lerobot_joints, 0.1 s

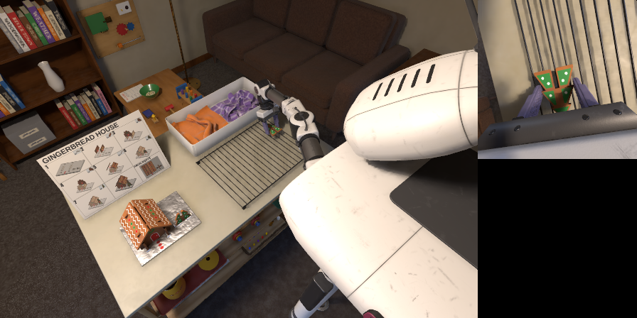R joints 40 85 -104 31 94 -97 165, 802 -304 848, -34 -3 -94, -10 99 0, 59. Torso joints 690. Base. Camera 76 374 1816, 53 -34 -77, -58 -81 -4
{"j1.pos": 40.3, "j2.pos": 84.6, "j3.pos": -104.4, "j4.pos": 31.3, "j5.pos": 94.5, "j6.pos": -97.4, "j7.pos": 165.0, "grip.pos": 54, "t1.pos": 689.9, "forward.pos": 0.0, "left.pos": 0.0, "turn_left.pos": 0.0}

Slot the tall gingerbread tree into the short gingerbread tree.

{"j1.pos": 41.6, "j2.pos": 87.4, "j3.pos": -107.0, "j4.pos": 34.5, "j5.pos": 98.1, "j6.pos": -97.8, "j7.pos": 166.3, "grip.pos": 51, "t1.pos": 688.8, "forward.pos": 0.0, "left.pos": 0.0, "turn_left.pos": 0.0}
